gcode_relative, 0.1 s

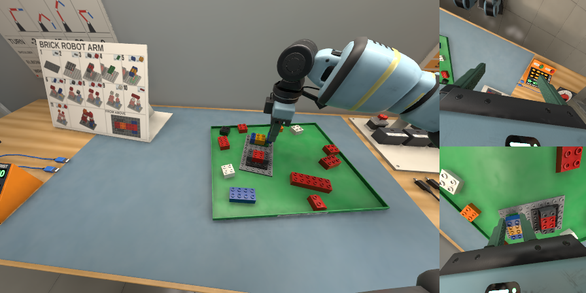R 583 -207 59, 0 0 -100, -93 36 0, 30. L 334 350 319, 0 0 -100, 0 100 0, 110. Base. Head -5 45. Camera 244 -7 361, 70 -6 -71, -9 -100 0

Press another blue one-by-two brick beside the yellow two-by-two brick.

T1 G91 G1 X0.0 Y0.3 Z-0.7 A0.0 B0.0 C0.0 S0.4
